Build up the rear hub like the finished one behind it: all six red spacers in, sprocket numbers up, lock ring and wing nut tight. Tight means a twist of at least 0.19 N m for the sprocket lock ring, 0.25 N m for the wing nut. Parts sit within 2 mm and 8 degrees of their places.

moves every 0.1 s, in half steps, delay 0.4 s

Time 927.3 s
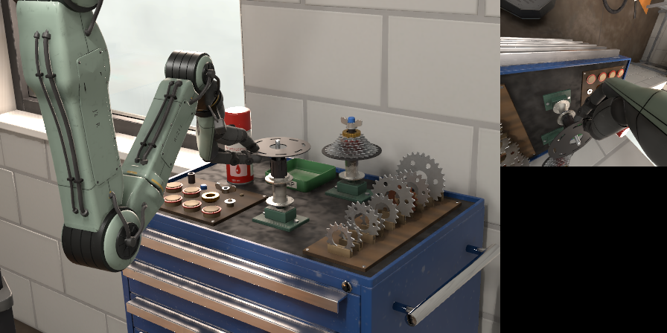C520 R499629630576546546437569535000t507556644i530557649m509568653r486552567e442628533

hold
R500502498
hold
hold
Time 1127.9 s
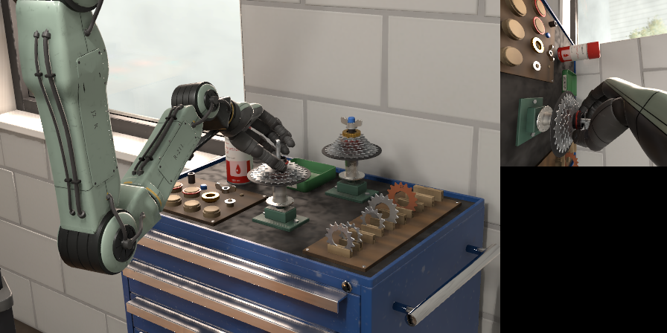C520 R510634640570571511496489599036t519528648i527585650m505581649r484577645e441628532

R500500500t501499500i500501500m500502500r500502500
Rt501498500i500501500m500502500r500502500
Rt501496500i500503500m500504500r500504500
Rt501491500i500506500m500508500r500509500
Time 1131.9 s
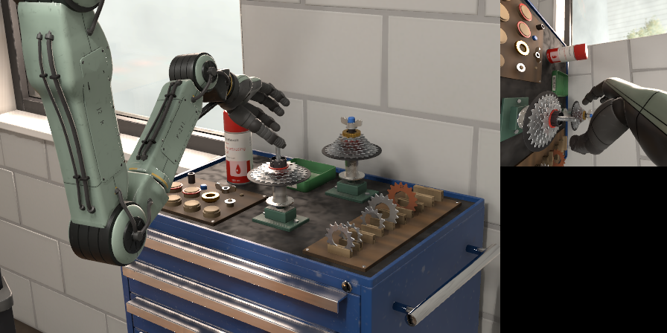C520 R511621640570571511496489599095t519517649i527613651m506648643r481645637e444627538

R514492498505514511500m500505498
R518492496508518513500r500501500
R520492496510522515500
R524488495510524517500
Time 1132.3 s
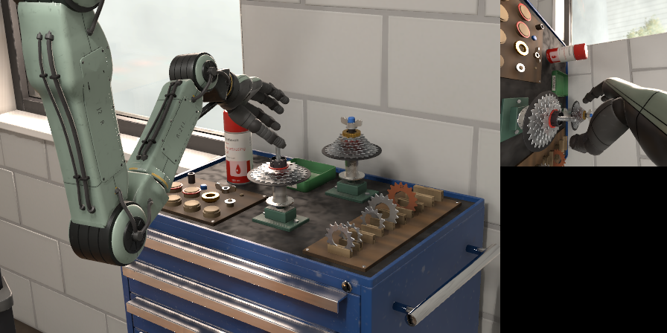C520 R511621640569571510497488599101t519517648i527618651m506656642r481653634e444627539

R526488495510524517500
R526488495510524517500
R525490493510526517500
R525492493510526517500
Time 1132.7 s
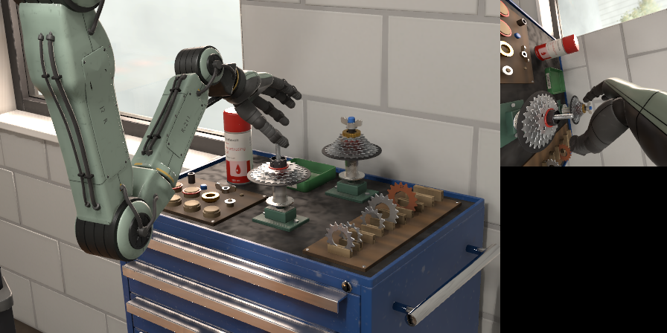C520 R515619639562579506515482597105t520516648i528621650m505661640r481655633e447626543

R525492493512524515500
R525492493512526515500
R527494491512526515500
R529498491512526515500
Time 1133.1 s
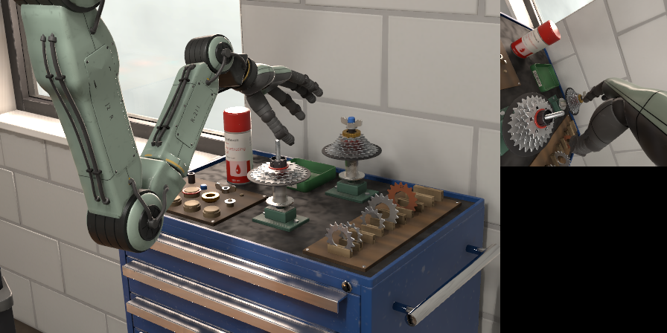C520 R520617637551586501536477590105t520517648i527621650m505661640r481655633e451625549

R529500493512526513500
R529502493512526513500
R529502493513526511500
R529502493513526511500
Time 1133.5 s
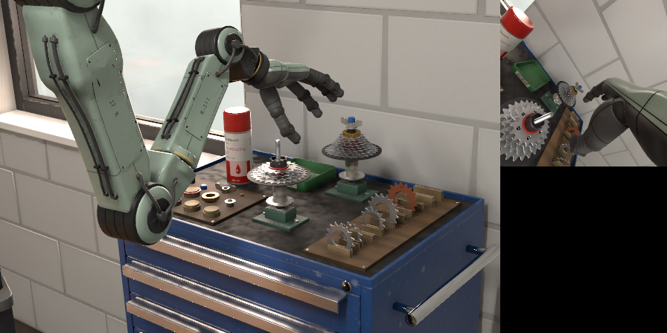C520 R525616635542591501553475581105t520517648i527621650m505661640r481655633e453624551

R529506489513526511500
R529508489513526511500
R529508491513526509500
R529508491513528509500
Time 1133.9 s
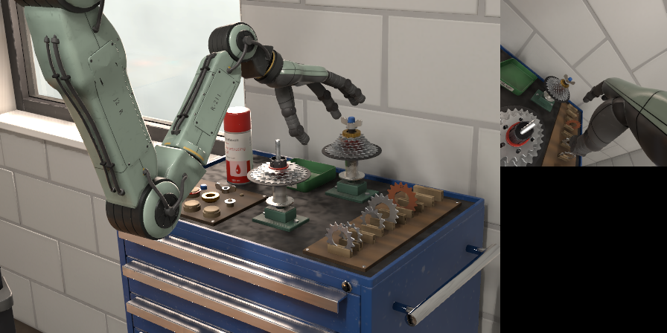C520 R531616634533594503571473565105t520517648i527621650m505661640r481655633e456623554

R527510489515528508500
R525512489515528506500
R525514491515528506500
R525514493515526506500
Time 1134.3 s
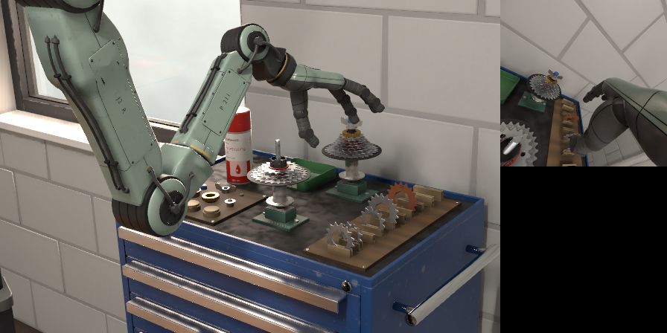C520 R538618632526596507585474546105t520517648i527621650m505661640r481655633e459622555

R525516491515526504500
R525518491515528504500
R521520491515528504500
R519518492515528504500
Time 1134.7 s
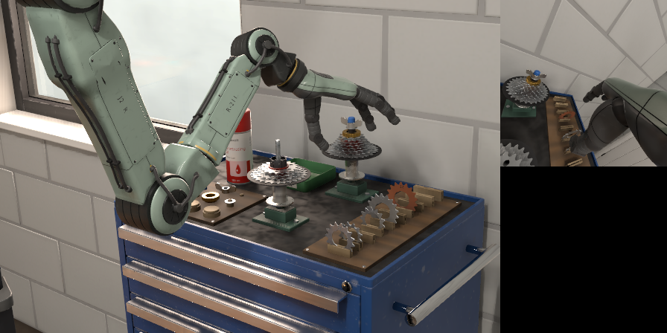C520 R543621630522597513594475523105t520517648i527621650m505661640r481655633e460622555

R519518492514528502500
R517520492514528502500
R515520494516526500500
R515518494516526500500
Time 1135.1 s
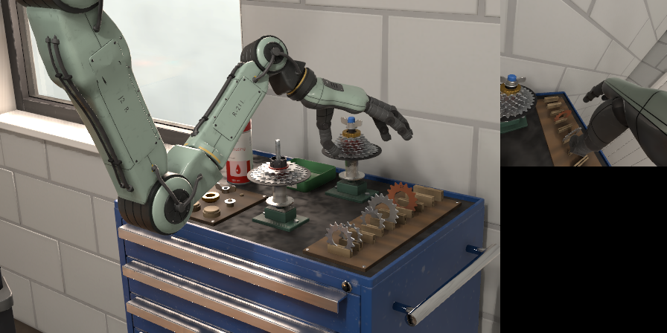C520 R549624628522596520598478500105t520517648i527621650m505661640r481655633e461622555

R513518494516528500500
R511520495516528500500
R510522497516528498500
R509522495514528498500
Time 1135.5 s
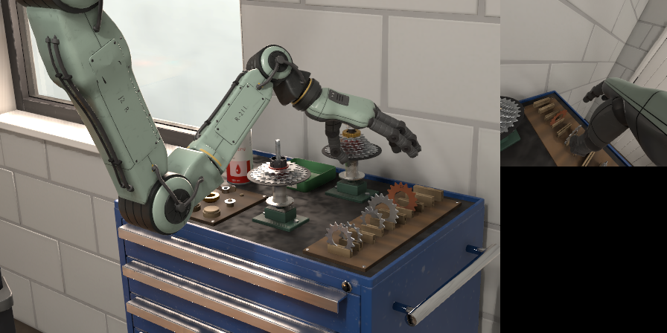C520 R554629626526593527595481474105t520517648i527621650m505661640r481655633e461622555

R509524495514528498500
R509528495516526498500
R510540497516524498500
R510550497512522499500
